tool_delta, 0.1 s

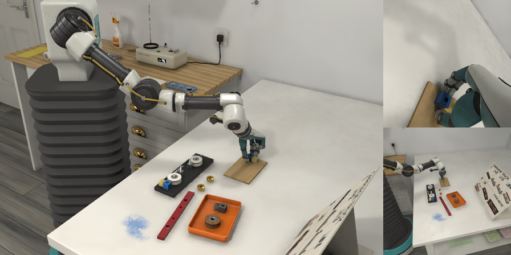R 225 799 1272, 13 99 -11, 62 0 79, 33, tips 15 22 124, 24 70 125, 7 70 125, -10 40 67, -21 39 60. Base. Camera 825, 0 47 88, 100 -1 0

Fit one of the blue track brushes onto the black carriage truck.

R500500500500500500493t500502500i500495500m500495500r500500500l500500500 B500500500
